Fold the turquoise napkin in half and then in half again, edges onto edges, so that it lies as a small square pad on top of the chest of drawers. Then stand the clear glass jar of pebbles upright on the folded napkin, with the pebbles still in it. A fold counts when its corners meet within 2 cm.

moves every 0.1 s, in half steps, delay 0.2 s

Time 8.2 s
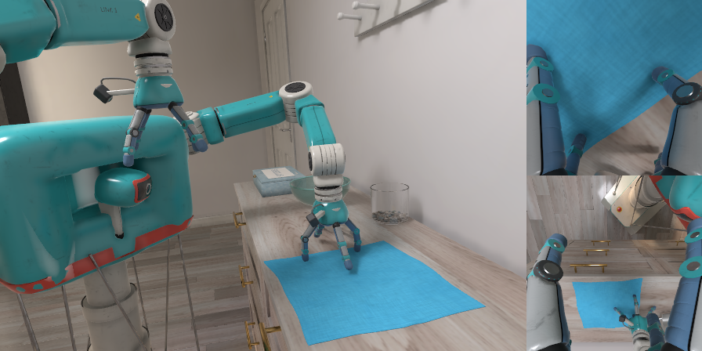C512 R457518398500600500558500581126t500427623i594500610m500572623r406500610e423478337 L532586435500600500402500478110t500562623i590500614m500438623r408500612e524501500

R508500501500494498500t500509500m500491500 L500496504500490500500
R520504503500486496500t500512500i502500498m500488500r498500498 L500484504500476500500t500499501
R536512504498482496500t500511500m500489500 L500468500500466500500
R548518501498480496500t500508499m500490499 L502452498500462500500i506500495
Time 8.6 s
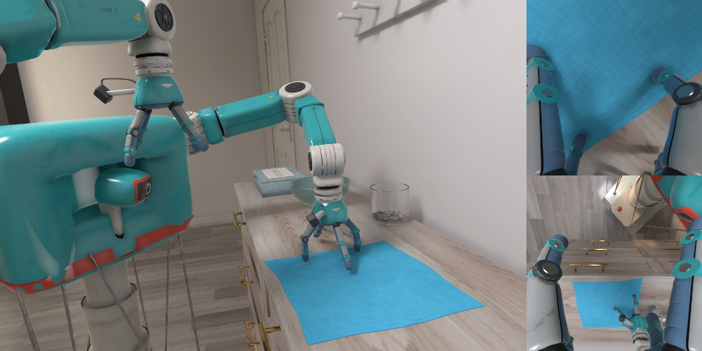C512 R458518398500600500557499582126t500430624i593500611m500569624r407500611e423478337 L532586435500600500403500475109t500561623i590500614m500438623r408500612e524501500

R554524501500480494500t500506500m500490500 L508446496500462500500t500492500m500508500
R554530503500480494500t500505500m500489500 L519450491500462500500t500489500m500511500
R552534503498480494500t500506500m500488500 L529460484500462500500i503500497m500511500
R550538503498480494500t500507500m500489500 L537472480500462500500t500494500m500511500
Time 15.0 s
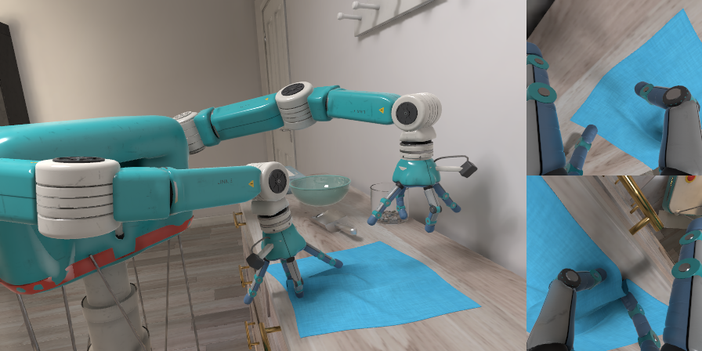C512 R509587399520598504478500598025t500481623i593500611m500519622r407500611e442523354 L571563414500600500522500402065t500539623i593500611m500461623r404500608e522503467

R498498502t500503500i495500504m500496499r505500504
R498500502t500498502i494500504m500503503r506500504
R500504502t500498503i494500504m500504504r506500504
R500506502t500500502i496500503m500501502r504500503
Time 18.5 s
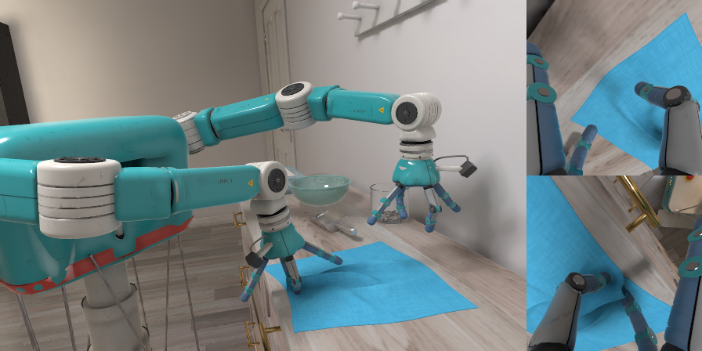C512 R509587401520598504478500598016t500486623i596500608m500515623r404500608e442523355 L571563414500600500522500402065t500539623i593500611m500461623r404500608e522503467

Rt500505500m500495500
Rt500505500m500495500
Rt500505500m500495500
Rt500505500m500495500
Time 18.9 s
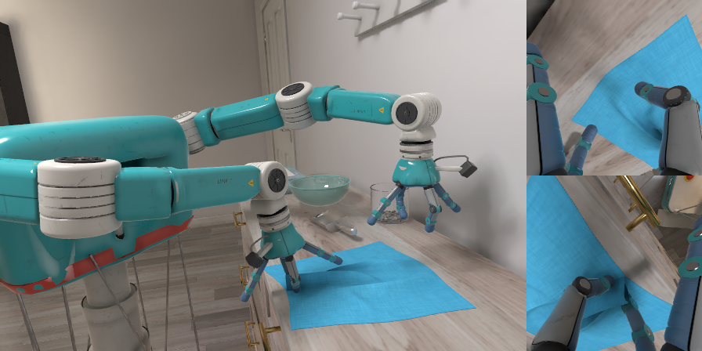C512 R509587401520598504478500598004t500492623i596500608m500510623r404500608e442523355 L571563414500600500522500402065t500539623i593500611m500461623r404500608e522503467

R498504500t500506500m500494501
Rt500503498m500494500
Rt500510494i499500501m500487493r501500501
R498506500t500517490i496500503m500480486r504500503
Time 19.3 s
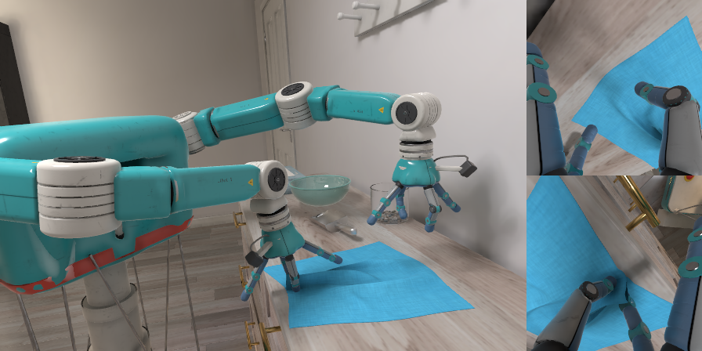C512 R508586401520598505478500598000t500494626i596500608m500507625r404500608e442523355 L571563414500600500522500402065t500539623i593500611m500461623r404500608e522503467

Rt500521488i494500505m500476483r507500505
R498504500i495500504r505500504
Ri495500504r505500504
Ri495500504r506500504
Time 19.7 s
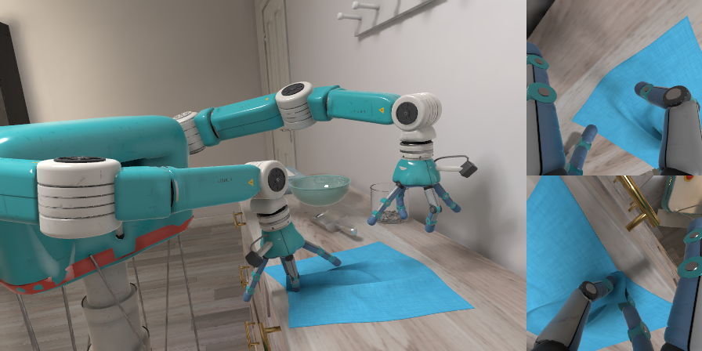C512 R509586401520598505478500598000t500494625i592500612m500507625r409500613e442523355 L571563414500600500522500402065t500539623i593500611m500461623r404500608e522503467

Ri494500504
Ri494500504r506500504
Rr506500503
Ri496500503r506500503
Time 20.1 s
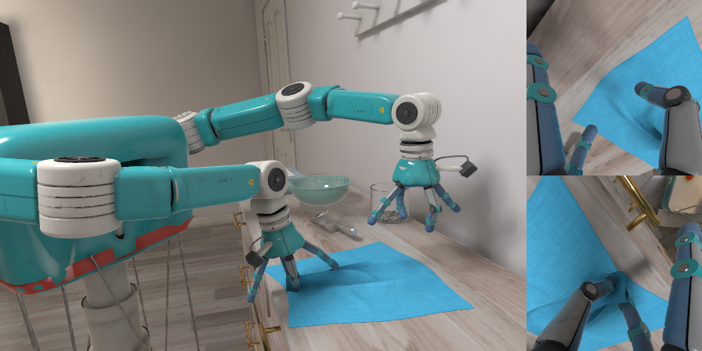C512 R509586401520598505478500598000t500494625i586500617m500507625r415500617e442523355 L571563414500600500522500402065t500539623i593500611m500461623r404500608e522503467

Rr506500503 L500508500
Ri499500501r505500502 L502528498
Ri502500499r504500502 L502550496
L502566496
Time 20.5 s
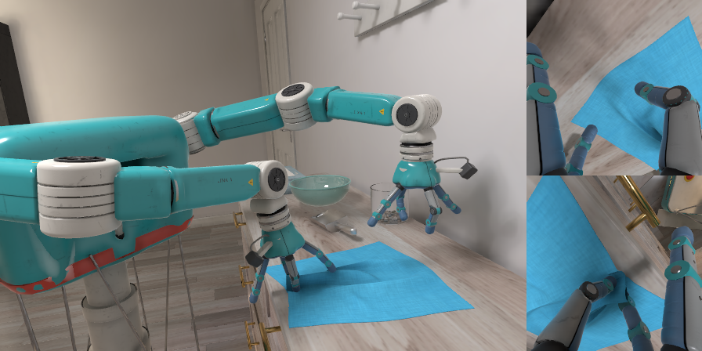C512 R509586401520598504478500598000t500494625i582500619m500507625r422500620e442523355 L572565414500600500522500402065t500539623i593500611m500461623r404500608e522504467

L502568496
L502560496
L500544498
L498530500
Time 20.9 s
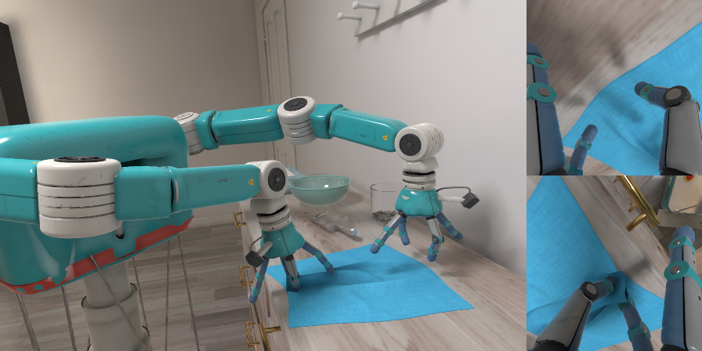C512 R509586401520598504478500598000t500494625i583500619m500507625r425500622e442523355 L572579413500600500522500402065t500539623i593500611m500461623r404500608e522512464

L500514502
L500504502
hold
hold
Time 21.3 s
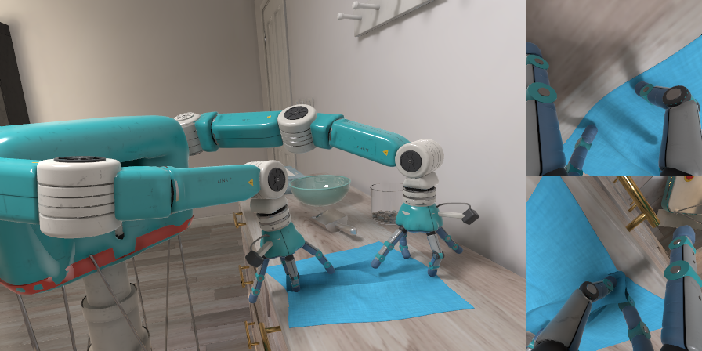C512 R509586401520598505478500598000t500494625i584500618m500507625r425500622e442523355 L572585413500600500522500402065t500539623i593500611m500461623r404500608e521517462

hold
L500500500
L500504500
L498506500
L498508502
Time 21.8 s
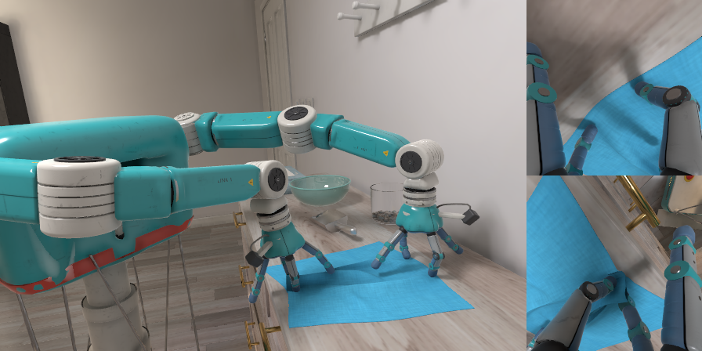C512 R509586401520598505478500598000t500494625i584500618m500507625r425500622e442523355 L572586412500600500522500402065t500539623i593500611m500461623r404500608e521517462

Lm500500501
hold
Lm500501501
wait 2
Lt500493501m500507501
Lt500489500m500512500
Lt500488500m500512500
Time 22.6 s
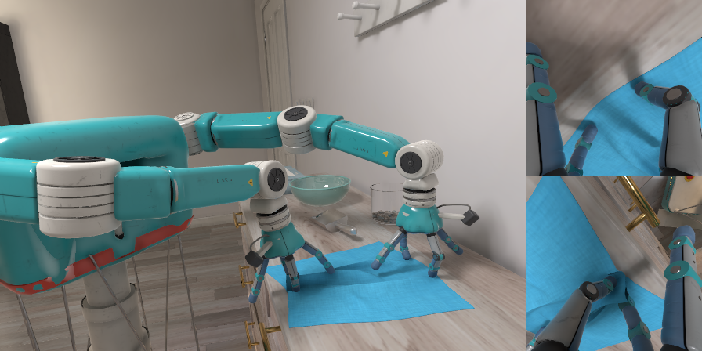C512 R508586401520598504478500598000t500494625i584500618m500507625r425500622e442523355 L572586412500600500522500402065t500539623i593500611m500461623r404500608e521518462

Lt500487500m500512500
Lt500489500m500511500
Lt500495498i502500498m500507498r501500501
Lt500491496i499500500m500515494r504500503
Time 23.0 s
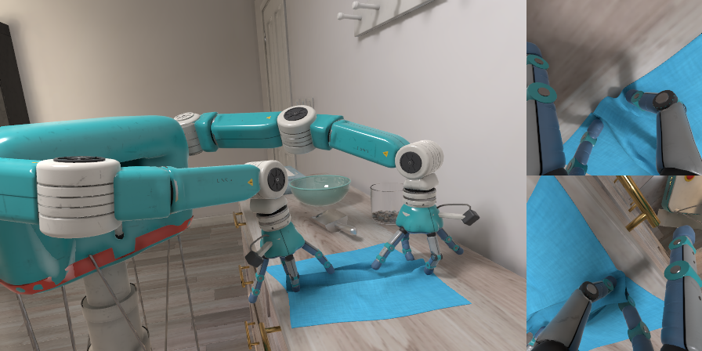C512 R508586401520598504478500598000t500494625i584500618m500507625r425500622e442523355 L572586412500600499522499402038t500525623i593500611m500473623r404500608e521517462

Lt500487494i497500502m500519491r505500504
Lt500489496i496500503m500516493r505500504
L498502502i497500502m500509497r505500504
L498502500t500497500i498500501r505500504
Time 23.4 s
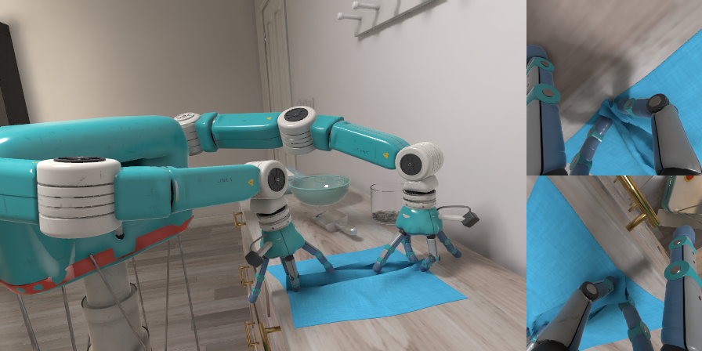C512 R509586401520598505478500598000t500494625i584500618m500507625r425500622e442523355 L572587412500600500522500402007t500512618i589500615m500491617r408500611e521518462

L498504500t500497500m500503500r506500504
L498506502t500496500i501500499m500504499r506500504
Lt500495499m500506498r506500503
L498508504t500494499m500508497r506500503
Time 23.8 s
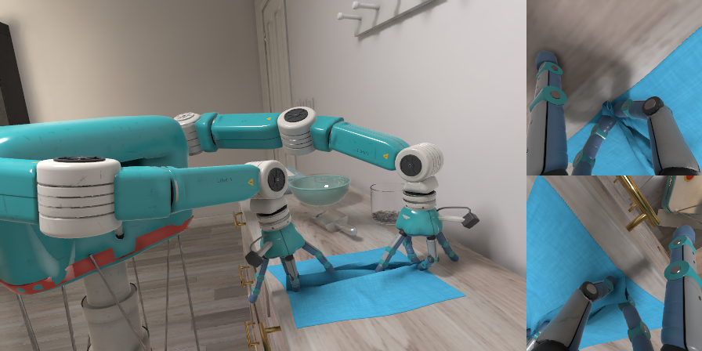C512 R508586401520598505478500598000t500494625i584500618m500507625r425500622e442523355 L572587412500600500522500403001t500508618i582500619m500494616r414500616e521518462

Lt500493498i503500498m500509496r506500503
Lm500510496
Lt500493497r504500502
hold
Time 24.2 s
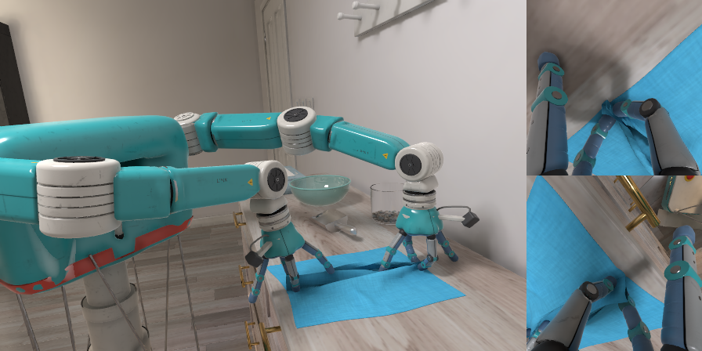C512 R508586401520598505478500598000t500494625i584500618m500507625r425500622e442523355 L572587412501600499522499403000t500507619i581500620m500494618r421500620e521518462

Lm500511494r503500502
hold
L498510502t500495497i504500498m500509495r501500501
L498508502t500505501i509500493m500498500r494500497
Lt500517503i512500491m500484503r487500492
L498510502t500522504m500478504r486500491
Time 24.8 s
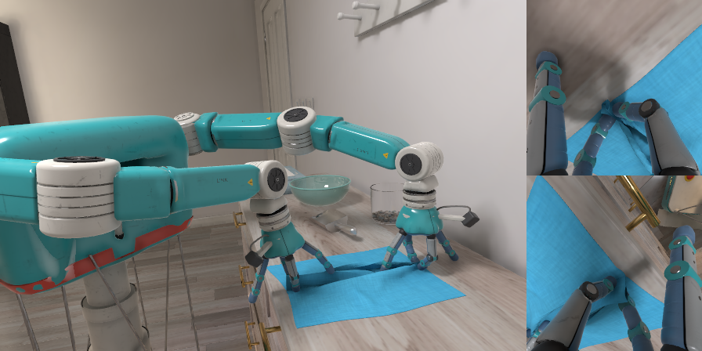C512 R508586401520598504478500598000t500494625i584500618m500507625r425500622e442523355 L572587412500600499522499403000t500507619i583500619m500493619r422500621e521518462

Lt500524505i508500493m500476505r489500492
Lt500521504m500478504r492500494
Lt500518503m500481503
Lt500514503m500483503
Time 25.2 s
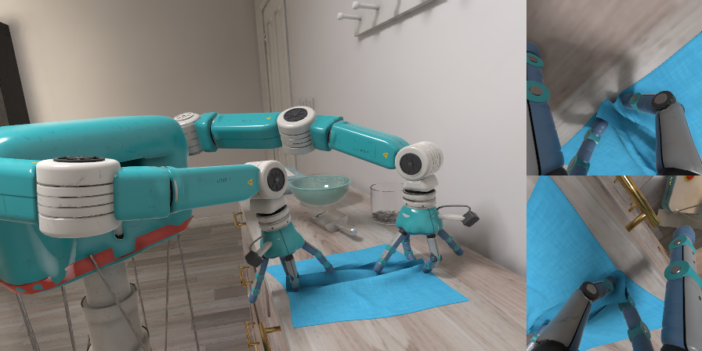C512 R508586401520598504478500598000t500494625i584500618m500507625r425500622e442523355 L572586412501600499522499403032t500523621i594500610m500478621r407500612e521518462

Lt500509502i501500500m500490502
Lt500496500i500500501m500507500r501500501
Lt500488498i496500503m500517496r504500503
Lt500485496i495500504m500521494r505500505
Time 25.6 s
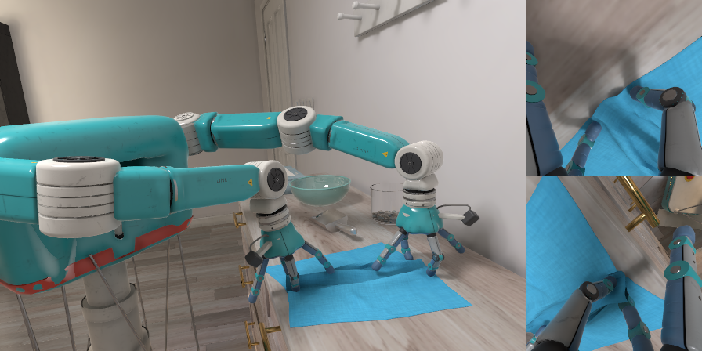C512 R508586401520598504478500598000t500494625i584500618m500507625r425500622e442523355 L572586412501600499522499403051t500533622i597500608m500468622r404500609e521518462

Li493500506r505500504
Lt500493499i494500504m500510497r505500504
Lt500499502i496500503m500501501r505500504
Lt500502503i497500502m500497503r506500504
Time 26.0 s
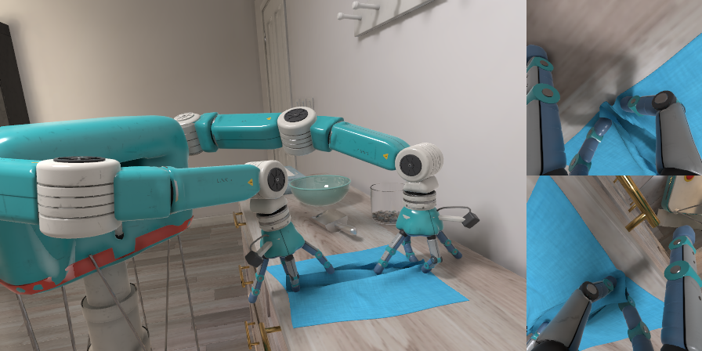C512 R508586401520598505478500598000t500494625i584500618m500507625r425500622e442523355 L572587412500600499522499403016t500517617i589500615m500488617r409500613e521518462

Lt500504504i497500502m500495504
L498508504t500504504i499500500r501500501
Lt500504504i501500499m500495503
Lt500510504i505500496m500489504r497500498
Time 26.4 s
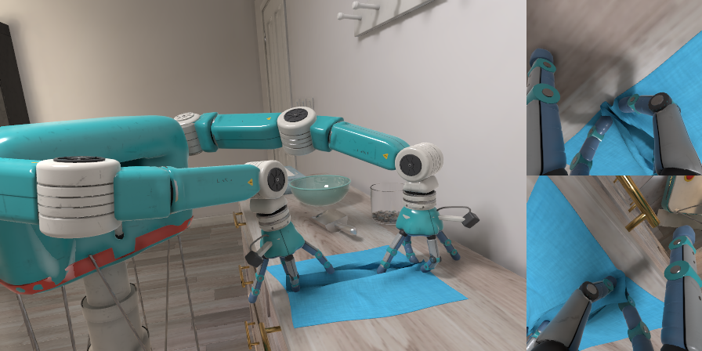C512 R508586401520598505478500598000t500494625i584500618m500507625r425500622e442523355 L572587412501600499522499403015t500516619i585500618m500487619r416500618e521518462

Lt500521504i509500493m500477504r493500494
L498510504t500527504i510500492m500471504r493500494
Lt500526503m500472503r493500494
Lt500522501m500475501
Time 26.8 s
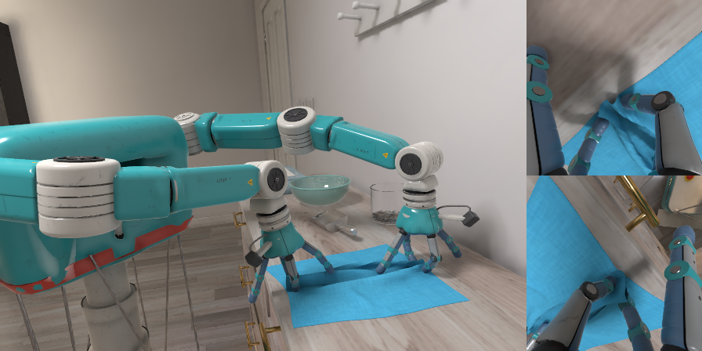C512 R508586401520598504478500598000t500494625i584500618m500507625r425500622e442523355 L573586412501600499522499403032t500524621i590500613m500478621r412500616e521518462

Lt500517501m500478501r495500496
Lt500513500m500481500
Lm500481501r497500497
Lt500513501m500480501r497500497
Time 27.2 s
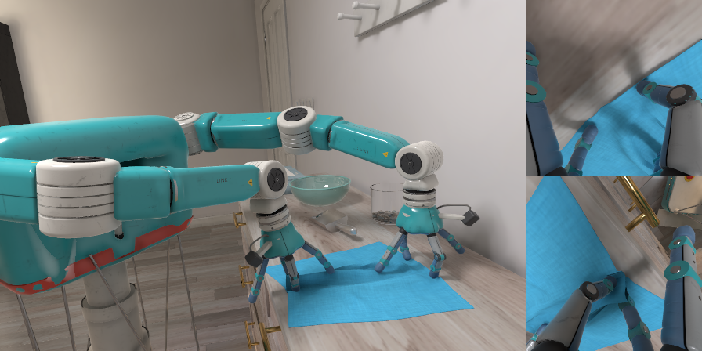C512 R508586401520598504478500598000t500494625i584500618m500507625r425500622e442523355 L573586412501600499522499403067t500542622i596500609m500462621r409500613e521518462

Lm500480501r497500497
L496512502m500479501r494500495
L496508502m500478501
L498508502t500510501m500479500r497500497
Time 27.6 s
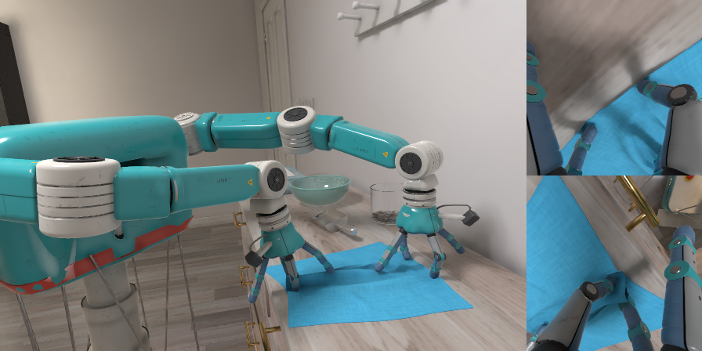C512 R508586401520598504478500598000t500494625i584500618m500507625r425500622e442523355 L573586412501600499522499403069t500543622i596500609m500461622r408500613e521518462

L498506504t500502500m500498501r499500499
Lt500482499i498500502m500528496r501500501
Lt500467493i496500503m500548484r505500504
Lt500463489i495500504m500551476
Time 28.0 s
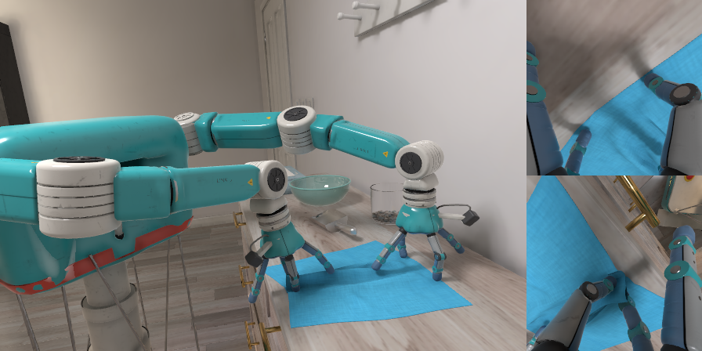C512 R508586401520598505478500598000t500494625i584500618m500507625r425500622e442523355 L572586412500600500522500402088t500551623i596500609m500450623r405500609e521518462

Lt500473489i495500504m500533483r505500504
Lt500489498i495500504m500509501r505500504
Lt500502505i495500504m500492513r506500504
Lt500504505i494500504m500489512r506500504
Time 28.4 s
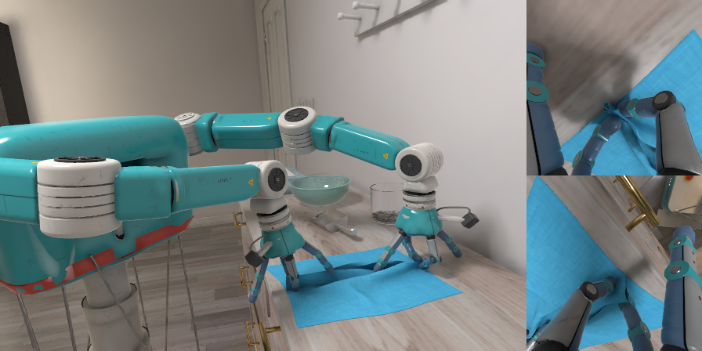C512 R508586401519598505478500598000t500494625i584500618m500507625r425500622e442523355 L572587413500600500522500402000t500513614i591500613m500501605r410500613e521518462

Lt500502504i494500504m500494507r506500504
Lt500501503i494500503m500498504r506500503
Lt500502503i494500503m500498503r503500502
Lt500501502i499500501m500500502r500500499
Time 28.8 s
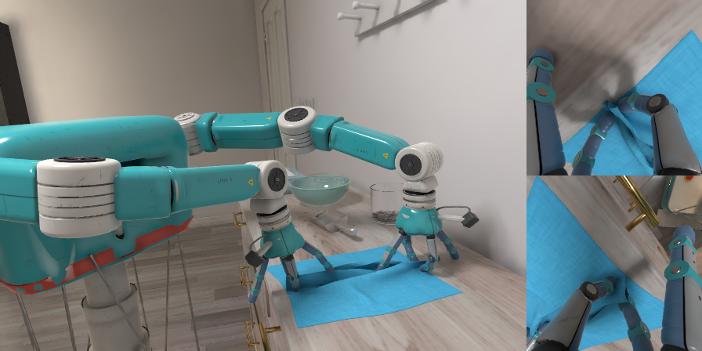C512 R508586401519598505478500598000t500494625i584500618m500507625r425500622e442523355 L572587412500600500522500402009t500515619i584500618m500492618r416500618e521518462

Lt500502503i503500498m500500502r497500498
Li506500497m500499502r495500497
Li507500496r493500496
Li506500496r494500496
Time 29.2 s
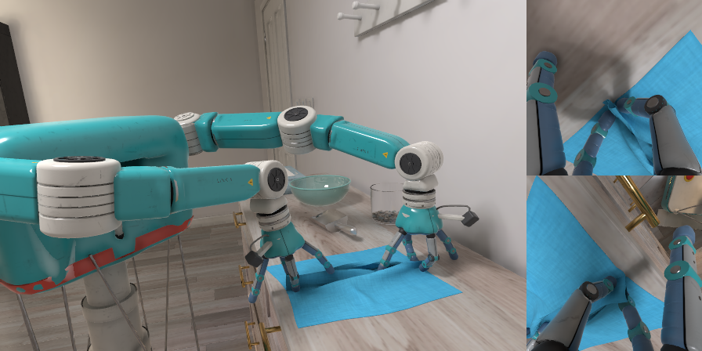C512 R508586401520598505478500598000t500494625i584500618m500507625r425500622e442523355 L572586413500600500522500402007t500513621i583500618m500492621r417500618e521518462

L500502500i504500497m500497501r496500497
L500498500t500509502i504500496m500490502r495500496
L498496500t500514502i506500495m500482502r494500495
L498494502t500514502i506500495m500481502r494500495
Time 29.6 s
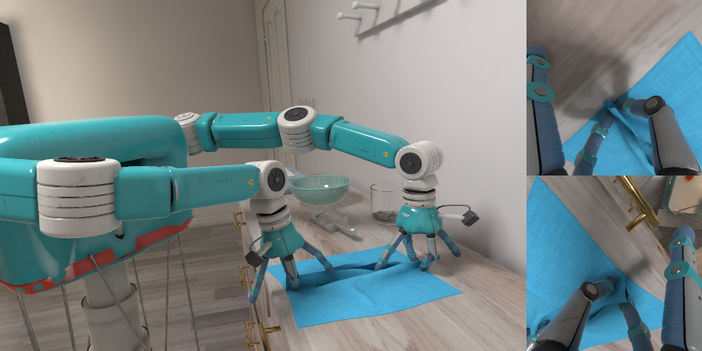C512 R508586401520598505478500598000t500494625i584500618m500507625r425500622e442523355 L572586412500600500522500402009t500514621i590500614m500491621r411500614e521518462

Lt500511501m500486501
L500496500t500508500
L500492500t500503500
L500482500t500499500
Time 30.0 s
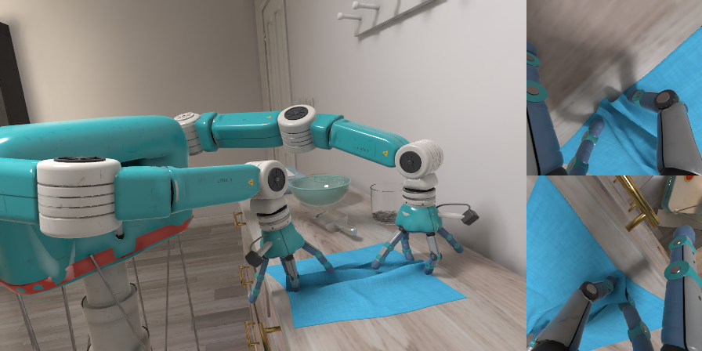C512 R508586401519598505478500598000t500494625i584500618m500507625r425500622e442523355 L572585413500600500522500402043t500529623i595500609m500473623r405500609e521517462

L500474502
L498470502
L498472500
hold
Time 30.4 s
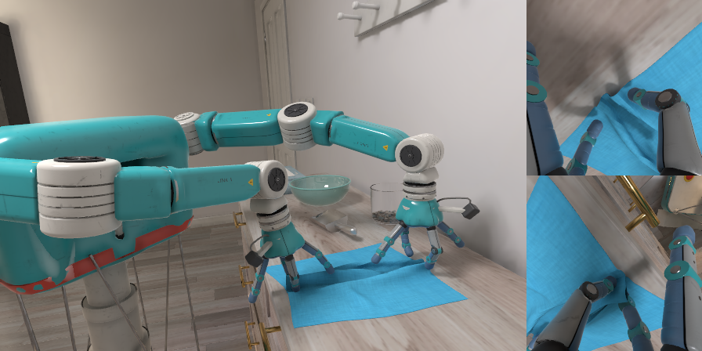C512 R508586401519598505478500598000t500494625i584500618m500507625r425500622e442523355 L572582413500600500522500402045t500529623i596500609m500471623r404500609e521515463

hold
hold
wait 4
L491500521m500501500
L480500539
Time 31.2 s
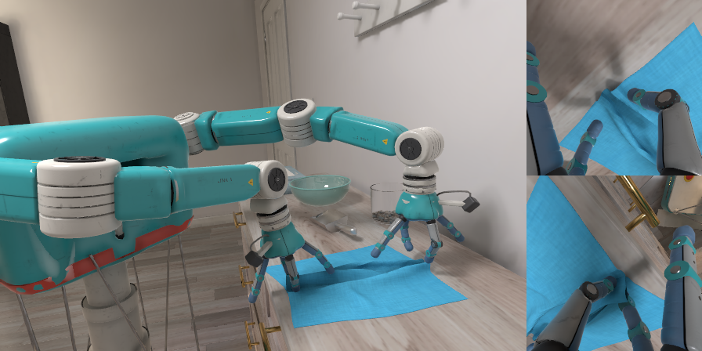C512 R508586401519598505478500598000t500494625i584500618m500507625r425500622e442523355 L572579412500600500522500402045t500529623i596500609m500471623r404500609e522513463

L472498558
L466504562
L471516550
L482526531
